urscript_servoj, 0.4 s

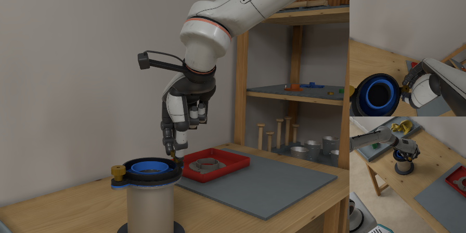R joints -16 0 118 -55 47 60, 602 72 188, 4 -1 -100, 88 -47 4, 18, tips 21 45 176, 34 84 178, 9 85 177, -15 61 79, -31 60 72. Torso joints 505. Base. Camera 27 574 404, 74 -64 -18, -65 -76 0
servoj([-0.2824, 0.0006, 2.0517, -0.9523, 0.8149, 1.0493])
rq_move(220)
set_thumb([0.021, 0.045, 0.176])
set_index([0.034, 0.084, 0.178])
set_middle([0.009, 0.085, 0.177])
set_ring([-0.015, 0.061, 0.079])
set_little([-0.031, 0.060, 0.072])
set_torso([0.505])
set_base([0.000, 0.000, 0.0000])

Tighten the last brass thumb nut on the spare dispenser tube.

servoj([-0.3967, 0.2530, 1.7464, -1.1684, 1.5256, 1.4494])
rq_move(255)
set_thumb([0.024, 0.057, 0.173])
set_index([0.032, 0.077, 0.176])
set_middle([0.009, 0.080, 0.176])
set_ring([-0.015, 0.062, 0.079])
